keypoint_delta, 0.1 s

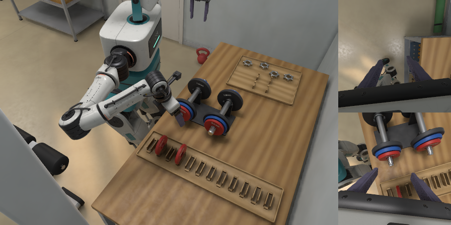R 7 834 703, 23 94 24, 59 6 -81, 103. L 167 830 1474, 0 100 0, 91 0 -41, 75. Base. Camera 988, -1 76 65, 100 1 0

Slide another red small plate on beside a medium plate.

R496499492512501501480506481 L500500500 B500500500
